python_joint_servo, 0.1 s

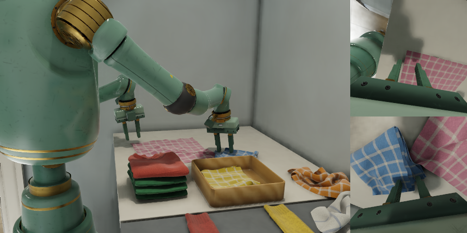R joints 52 11 -44 54 60 -95 28, 592 -177 821, 17 -3 -99, -46 88 -10, 37. L joints 18 17 -43 115 66 -135 -8, 358 110 843, 14 1 -99, 95 -28 14, 36. Torso joints 380. Base. Camera -233 -977 1222, 58 78 -24, 81 -59 1
right.servo_j([0.904, 0.198, -0.774, 0.949, 1.052, -1.661, 0.487])
right.gripper.move(0.037)
left.servo_j([0.309, 0.294, -0.745, 2.009, 1.155, -2.362, -0.145])
left.gripper.move(0.036)
torso.move(0.380)
base.move(0.000, 0.000, 0.000)

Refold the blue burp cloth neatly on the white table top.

right.servo_j([0.905, 0.192, -0.777, 0.927, 1.042, -1.637, 0.473])
left.servo_j([0.310, 0.293, -0.745, 2.007, 1.155, -2.361, -0.146])
